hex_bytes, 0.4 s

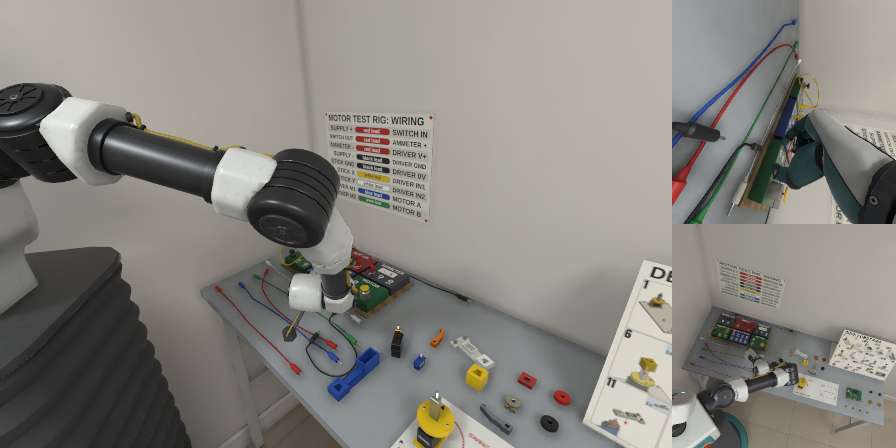R -42 526 709, 59 66 47, -62 0 78, 19, tips 15 24 124, 15 71 126, 6 44 74, -10 40 66, -21 39 59. Base. Camera 580, -3 41 91, 100 7 0

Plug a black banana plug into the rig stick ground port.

85580283E800800800D9D80183280D7F87B3804800800800800800800800800800800800800
